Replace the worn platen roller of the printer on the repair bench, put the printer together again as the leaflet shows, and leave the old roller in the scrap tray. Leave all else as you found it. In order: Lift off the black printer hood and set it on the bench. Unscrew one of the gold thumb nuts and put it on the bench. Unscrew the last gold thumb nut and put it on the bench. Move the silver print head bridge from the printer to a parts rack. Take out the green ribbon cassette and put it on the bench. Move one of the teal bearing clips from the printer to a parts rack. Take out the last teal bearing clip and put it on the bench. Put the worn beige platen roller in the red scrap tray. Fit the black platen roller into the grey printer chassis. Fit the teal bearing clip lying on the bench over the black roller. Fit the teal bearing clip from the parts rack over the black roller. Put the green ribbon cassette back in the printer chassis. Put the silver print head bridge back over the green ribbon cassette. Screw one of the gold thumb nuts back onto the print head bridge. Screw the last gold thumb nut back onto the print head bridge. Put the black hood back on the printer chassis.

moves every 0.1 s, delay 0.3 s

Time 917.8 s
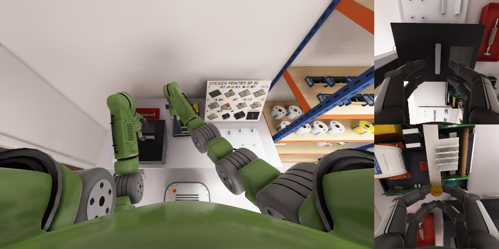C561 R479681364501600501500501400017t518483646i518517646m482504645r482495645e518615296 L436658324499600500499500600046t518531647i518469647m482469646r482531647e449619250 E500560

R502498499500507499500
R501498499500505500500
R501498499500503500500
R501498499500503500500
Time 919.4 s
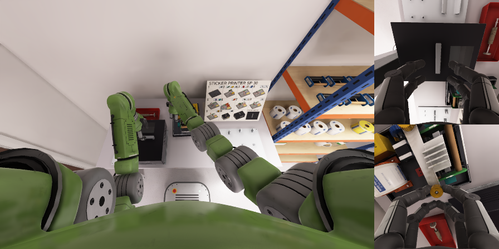C561 R480681365502600501472501404016t518484645i518517646m482504645r482495645e518615298 L436657324499600500499500600046t518531647i518469647m482469646r482531647e449619251 E500560

Ri499457471
Ri498457471
Rt500523489i499465481m500467478r500531479
Rt500508497i499487495m500488494r500512494
Rt500499500i500500501m500501500r500500501
Rt500499500i500501500r500499500
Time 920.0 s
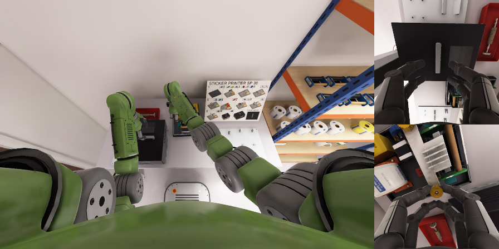C561 R480681365501600501472501404017t518484646i518517646m482504646r482495645e518615298 L436657324499600500499500600046t518531647i518469647m482469646r482531647e449618251 E500560

Rt500499500i500501500m500501500r500499500
Rt500498499i500501499m500501499r500498499
Rt500494500i500504500m500506500r500493500
Rt500491500i500507499m500514500r500486500
Rt500494501i500506500m500515501r500487501
Rt500499501i500502500r500491501
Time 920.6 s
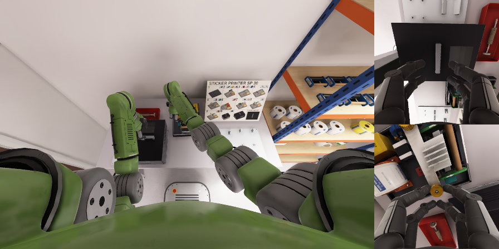C561 R480681365501600501472501404023t518481646i518520647m482507646r482492646e518615298 L436657324499600500499500600046t518531647i518469647m482469646r482531647e449618251 E500560

Rt500503500i500498500
Rt500503500r500498500
Ri500498500m500501500
hold
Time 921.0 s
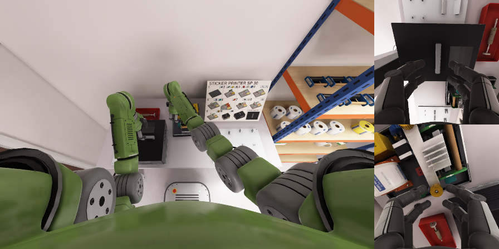C561 R480681365501600501472501404036t518474646i518526646m482521647r482479646e518615298 L436657324499600500499500600046t518531647i518469647m482469646r482531647e449618251 E500560

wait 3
R501496499
R501495498
R501496499
R501498499
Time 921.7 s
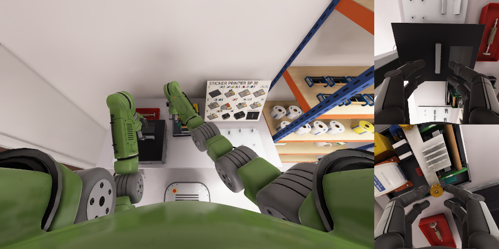C561 R480681365502600501472501404031t518477646i518523646m482523647r482477646e518615298 L436657324499600500499500600046t518531647i518469647m482469646r482531647e449618251 E500560

hold
hold
R500499498500495500500
R499500497500487500500
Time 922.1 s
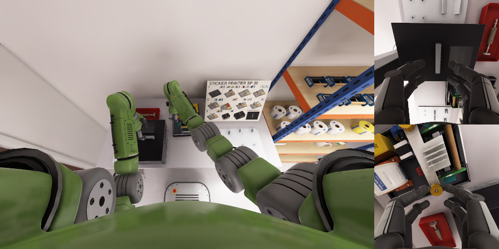C561 R480680365502600501472501404031t518477646i518523646m482523647r482477646e518615298 L436657324499600500499500600046t518531647i518469647m482469646r482531647e449618251 E500560

R499500496500481500500
R500500496500480500500
R500500496500480500500
R501500495500480500500
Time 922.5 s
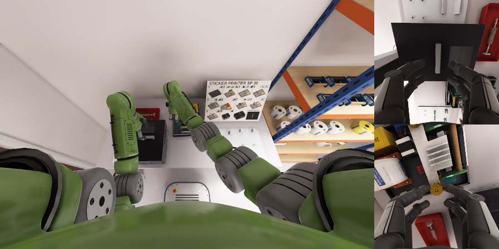C561 R479680365502600501483501401031t518477646i518523646m482523647r482477646e518614298 L436657324499600500499500600046t518531647i518469647m482469646r482531647e449618251 E500560

R501499495500480500500
R501499495500480500500
R501499495500480500500
R502500496500481500500
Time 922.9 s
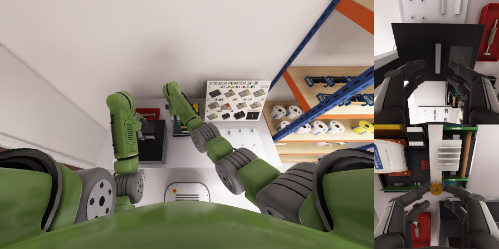C561 R479680363501600501512501401031t518477646i518523646m482523647r482477646e518615297 L436657324499600500499500600046t518531647i518469647m482469646r482531647e449618251 E500560

R501499497500486500500
R501499498
R501499499
hold
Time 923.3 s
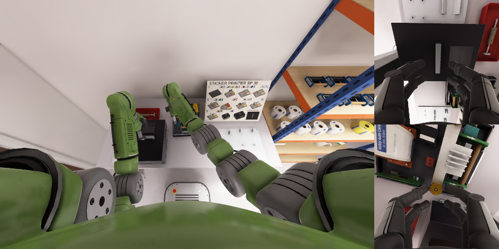C561 R479680362501600501539501408031t518477646i518523646m482523647r482477646e518616295 L436657324499600500499500600046t518531647i518469647m482469646r482531647e449618251 E500560

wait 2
R501500499
R501501499
R501501499
hold
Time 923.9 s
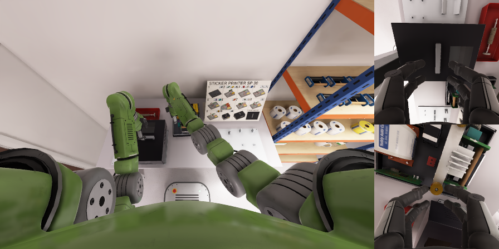C561 R479680362501600501541501409031t518477646i518523646m482523647r482477646e518616295 L436657324499600500499500600046t518531647i518469647m482469646r482531647e449618251 E500560

hold
Rt500502500i500498500m500497500r500502500
Rt500504500i500496500m500495500r500504500
R501500499t500504500m500495500r500504500
Rt500504500i500496500m500494500r500504500
Rt500504500i500496500m500494500r500504500
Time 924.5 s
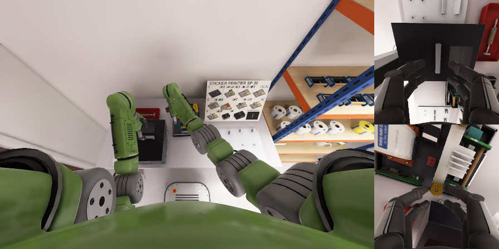C561 R479681362501600501541501409030t518477646i518523646m482523647r482477646e518616295 L436657324499600500499500600046t518531647i518469647m482469646r482531647e449618251 E500560

Rt500499500i500501500m500494500r500504500
Rt500499500i500501500m500494500r500504500
Rm500494500r500504500
R501500498m500494500r500504500
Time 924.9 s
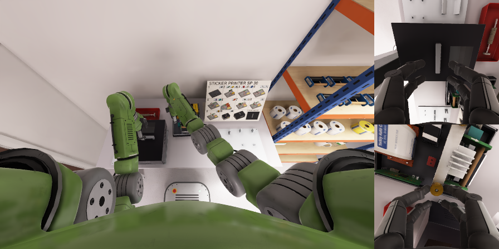C561 R479681362501600501541501409022t518482647i518520647m482516647r482482646e518616296 L436657324499600500499500600046t518531647i518469647m482469646r482531647e449618251 E500560

Rm500494500r500504500
Rm500495500r500505500
R501499499r500505500
Rr500505500
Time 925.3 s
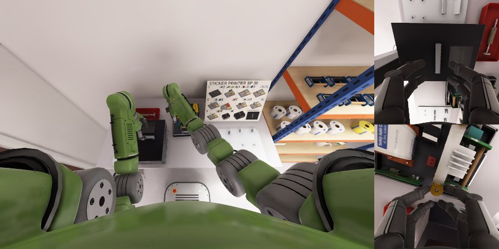C561 R479681362501600501541501409024t518481647i518521647m482509647r482487646e518616295 L436657324499600500499500600046t518531647i518469647m482469646r482531647e449618251 E500560

Rr500505500
Rt500506498i500491497m500490495r500509496
Rt500519492i500473488m500472483r500525485
Rt500529485i500460477m500459469r500538472
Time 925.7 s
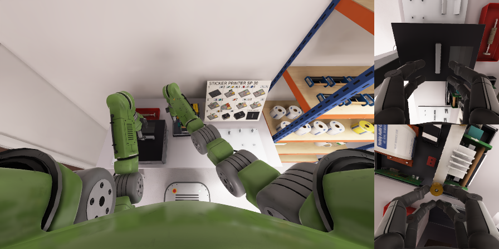C561 R479681362501600501541501409024t518480647i518521647m482506648r482492647e518616295 L436657324499600500499500600046t518531647i518469647m482469646r482531647e449618251 E500560

R501498500500504501500t500531482i500458473m500457464r500541467
R500498500500509501500i500458473
R500498500500511500500
R500498500501511500500t501530483r500540468
R501498500501509500500
